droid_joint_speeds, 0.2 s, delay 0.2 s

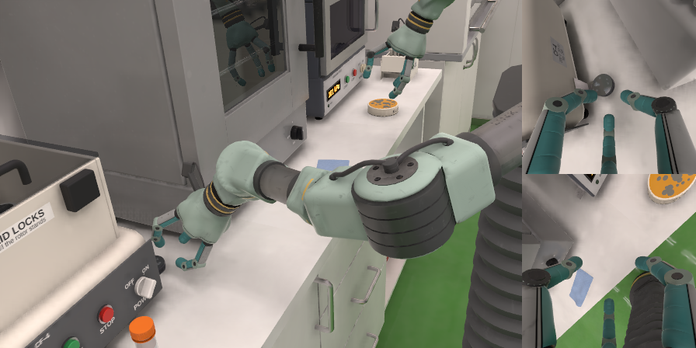R joints 116 55 -125 130 -132 70 53, 479 -250 160, 43 7 -90, -89 -13 -43, 87, tips 0 -51 147, 44 25 147, -45 26 147. L joints 64 56 -77 84 -148 54 -59, 669 413 58, 68 5 -73, 6 -100 -2, 40, tips 0 28 147, 24 -14 146, -24 -14 146. Torso joints 406. Camera 151 970 582, 45 -76 -47, -88 -47 -9

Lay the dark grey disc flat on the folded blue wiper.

[0.00, 0.00, 0.00, 0.01, 0.00, 0.00, 0.00, 0.39, 0.000, 0.000, 0.000, 0.000, 0.000, 0.000, 0.000, 0.000, 0.000, 0.14, -0.44, 0.02, -0.87, 0.43, -0.20, -0.53, 0.72, 0.000, 0.000, 0.000, 0.000, 0.000, 0.000, 0.000, 0.000, 0.000, 0.000]
